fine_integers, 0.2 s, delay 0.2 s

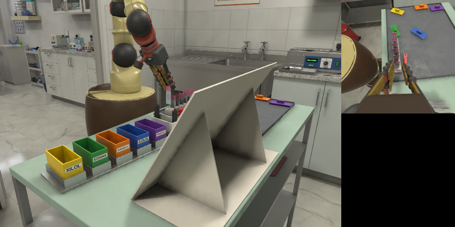R 344 -233 1005, 21 51 -84, 92 -40 -1, 25. Base. Camera 654 -1190 1226, -28 90 -32, 95 30 0
34399,-23327,100485,-22922,-14951,-6714,2483,0,0,0

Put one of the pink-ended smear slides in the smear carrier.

35360,-26135,104032,-25608,-11816,-6260,1712,-1,2,1
